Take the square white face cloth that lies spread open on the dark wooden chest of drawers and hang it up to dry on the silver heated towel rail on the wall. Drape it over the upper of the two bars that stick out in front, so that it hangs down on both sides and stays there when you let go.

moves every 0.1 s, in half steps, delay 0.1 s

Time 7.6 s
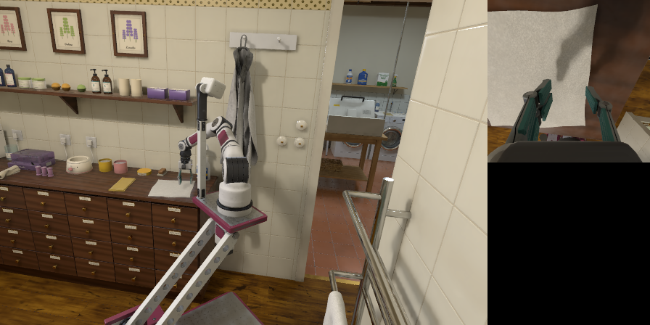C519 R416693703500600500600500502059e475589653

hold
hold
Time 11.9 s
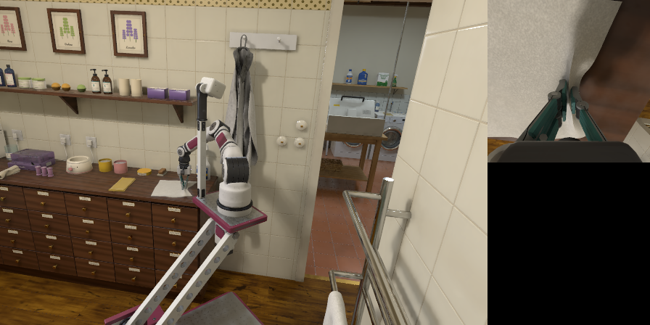C519 R414702701500600500600500502005e472594654

hold
R502496499
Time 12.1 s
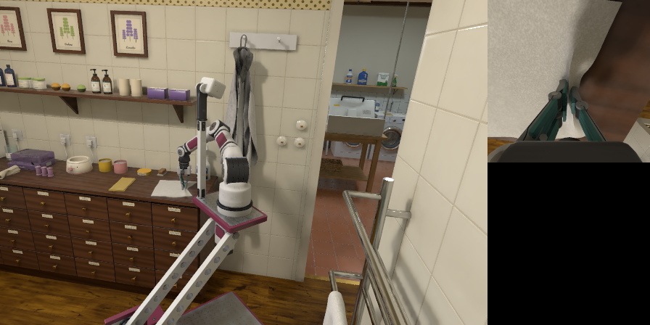C519 R414702701500600500600500502004e472594654

R502484499
R502468499
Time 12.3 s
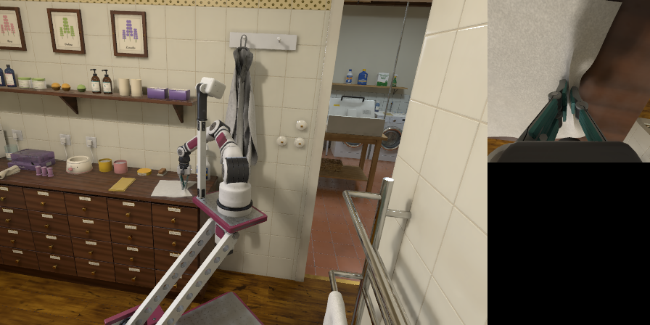C519 R414701701500600500600500502004e472593654

R500442497
R500420497
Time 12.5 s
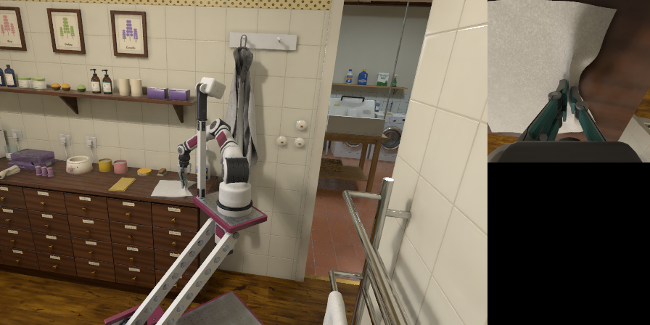C519 R414696701500600500600500502004e473589653

R499402498
R502394499
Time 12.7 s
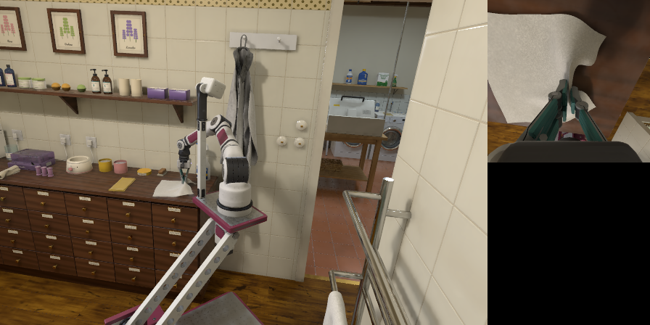C519 R414685701500600500600500502004e474583651

R502392499e514450483
R502400499e516458484
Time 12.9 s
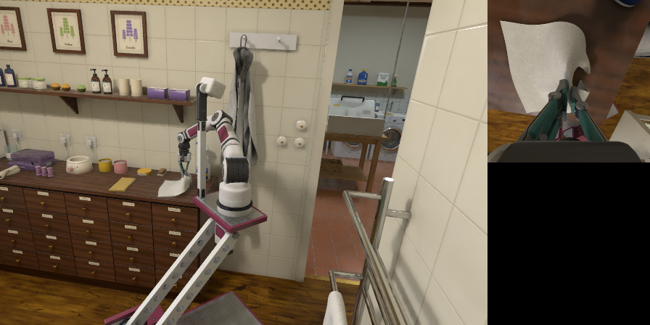C519 R414674701500600500600500502004e476577649

R502438499
hold
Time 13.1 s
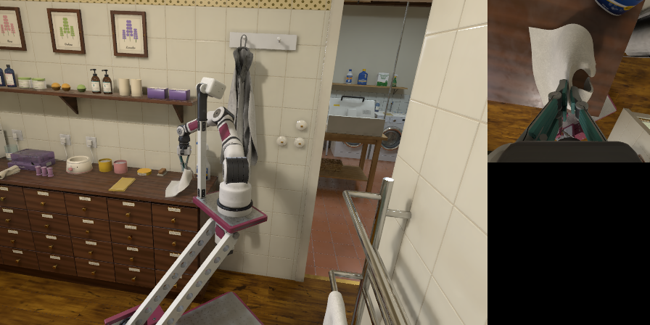C519 R414666701500600500600500502004e477573648

hold
R500498497
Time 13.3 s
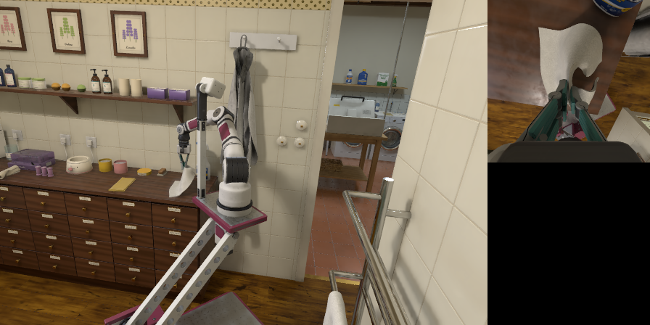C519 R414667701500600500600500502004e477574648

hold
hold
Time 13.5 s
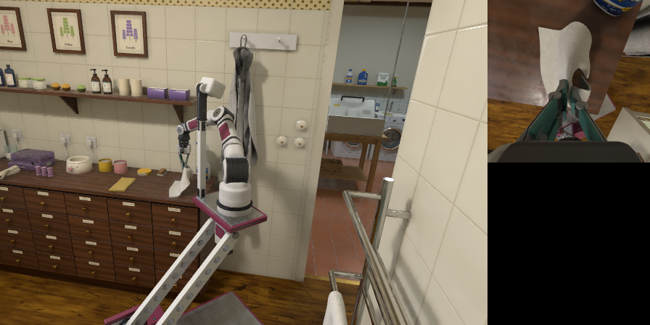C519 R414666701500600500600500502004e477574648

hold
hold
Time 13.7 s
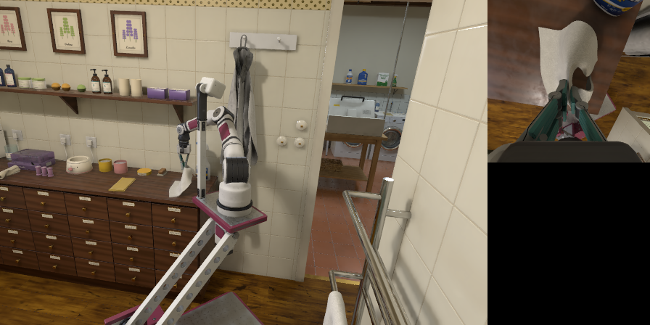C519 R414666701500600500600500502004e477574648

hold
hold
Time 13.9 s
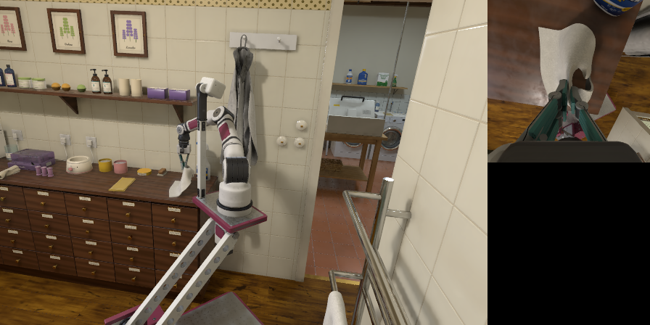C519 R414666701500600500600500502004e477574648

hold
hold
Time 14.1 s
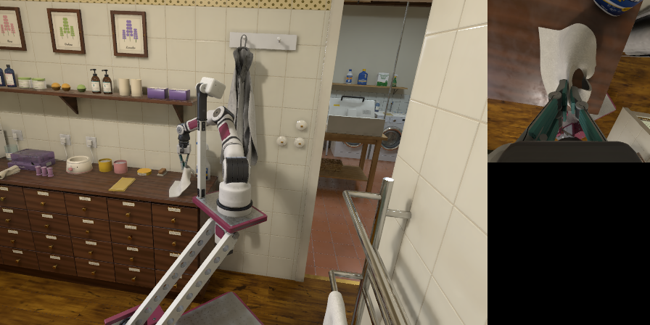C519 R414666701500600500600500502004e477574648

hold
hold
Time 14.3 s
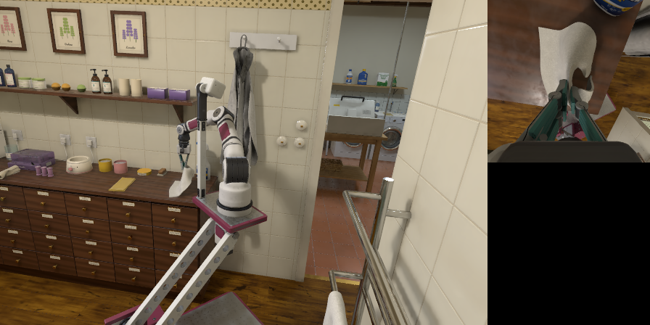C519 R414667701500600500600500502004e477574648

hold
hold
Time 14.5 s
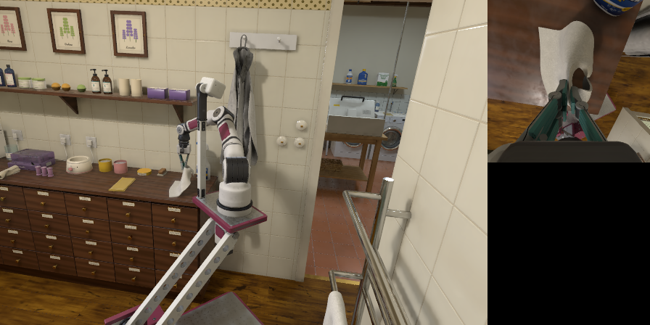C519 R414667701500600500600500502004e477574648

hold
hold
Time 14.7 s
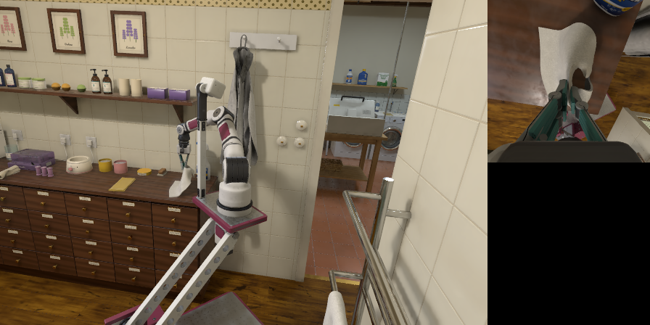C519 R414666701500600500600500502004e477574648

hold
hold
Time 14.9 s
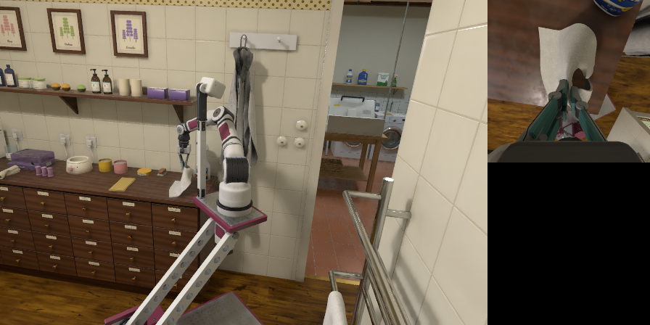C519 R414666701500600500600500502004e477574648

hold
hold
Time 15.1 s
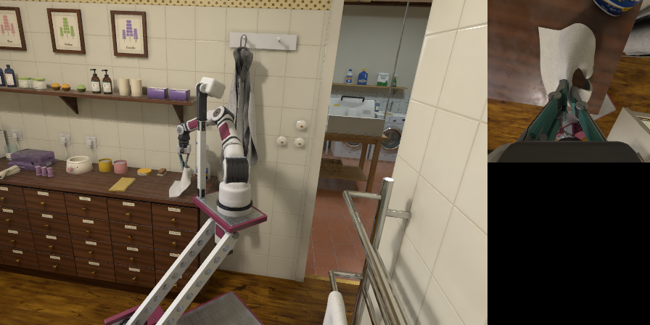C519 R414666701500600500600500502004e477574648

hold
hold
